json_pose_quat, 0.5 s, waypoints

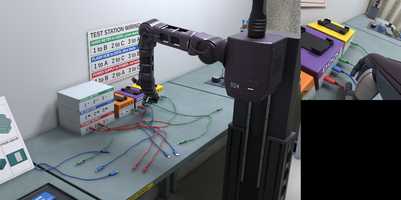R -64 -603 901, 3 -39 -92, -100 2 -3, 6, tips 15 26 90, 15 54 91, 5 37 62, -9 33 56, -18 33 50. Base. Camera 1345 553 1642, -73 -58 -37, -63 78 1
{"arm": {"position": [-0.064, -0.603, 0.901], "rotation": [0.129, 0.685, -0.701, 0.150], "gripper": 0.006, "thumb": [0.015, 0.026, 0.090], "index": [0.015, 0.054, 0.091], "middle": [0.005, 0.037, 0.062], "ring": [-0.009, 0.033, 0.056], "little": [-0.018, 0.033, 0.050]}, "base": [0.000, 0.000, 0.000]}

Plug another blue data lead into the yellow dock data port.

{"arm": {"position": [-0.064, -0.583, 0.928], "rotation": [0.128, 0.685, -0.701, 0.149], "thumb": [0.015, 0.025, 0.091]}}
